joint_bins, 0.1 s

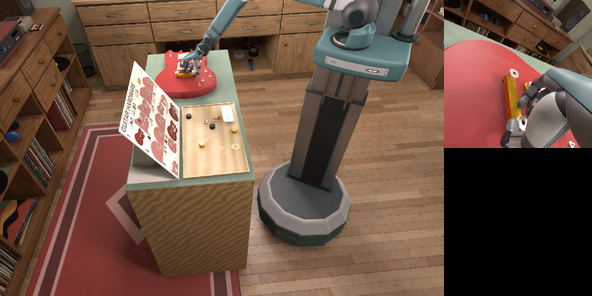R joints 89 72 73 -2 5, 96 -683 923, 5 0 -100, -4 -100 0, 11, tips 18 28 107, 18 65 108, 7 43 74. Torso joints 844. Base. Camera 1167 73 1728, -61 -34 -72, -46 89 -2

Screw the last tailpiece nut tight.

129 126 132 126 127 27 128 128 128 128 128 128 128 128 128 128 128 128 128
